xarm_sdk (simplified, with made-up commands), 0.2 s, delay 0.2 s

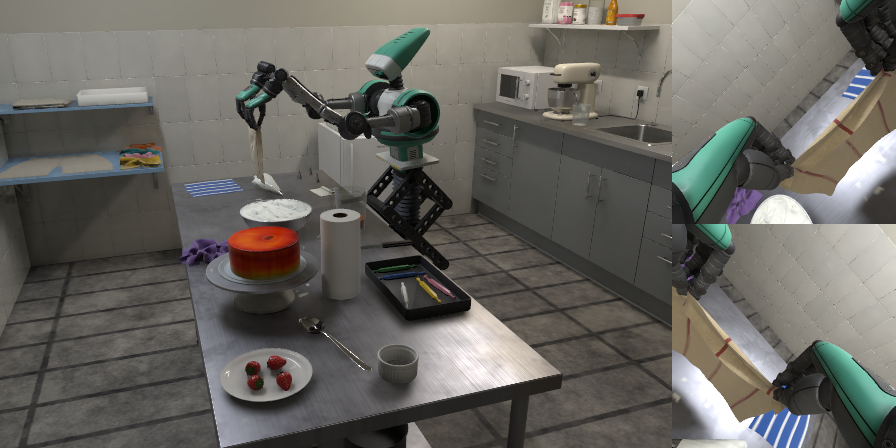R 673 -77 1183, 0 -1 -100, 97 25 0, 0, tips 15 41 124, 23 52 126, 3 47 125, -12 47 122, -28 49 109. L 677 114 1181, 1 0 -100, -97 25 -1, 0, tips 13 -41 125, 22 -50 125, 4 -51 125, -12 -47 122, -28 -49 109. Base. Camera 1129 2364 1594, -31 -89 -34, -94 33 -1
right.set_servo_cartesian([673.1, -77.2, 1183.1, 180.0, 0.4, 104.6])
right.set_gripper_position(0)
right.move_thumb(15.0, 41.1, 124.5)
right.move_index(22.5, 51.6, 126.1)
right.move_middle(2.6, 47.2, 125.4)
right.move_ring(-12.4, 46.9, 122.0)
right.move_little(-27.7, 48.9, 109.5)
left.set_servo_cartesian([676.7, 114.3, 1180.5, -179.6, 0.2, -104.7])
left.set_gripper_position(0)
left.move_thumb(12.9, -40.9, 124.8)
left.move_index(22.2, -49.6, 125.5)
left.move_middle(3.9, -50.8, 125.4)
left.move_ring(-12.5, -47.3, 122.0)
left.move_little(-27.9, -49.4, 109.4)
base.move(0.0, 0.0, 0.0)

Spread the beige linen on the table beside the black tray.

right.set_servo_cartesian([674.2, -77.4, 1221.0, 179.9, 0.5, 104.6])
right.move_thumb(19.0, 75.8, 106.4)
right.move_index(18.6, 30.4, 116.0)
right.move_middle(4.5, 38.4, 120.5)
right.move_ring(-12.5, 47.8, 122.0)
right.move_little(-27.6, 49.4, 109.5)
left.set_servo_cartesian([677.3, 115.2, 1219.0, -179.5, 0.4, -104.7])
left.move_thumb(18.9, -76.3, 106.6)
left.move_index(18.4, -29.3, 115.3)
left.move_middle(4.9, -40.9, 120.4)
left.move_ring(-12.5, -47.6, 121.9)
left.move_little(-27.7, -50.2, 109.4)
base.move(0.0, -0.2, 0.0)
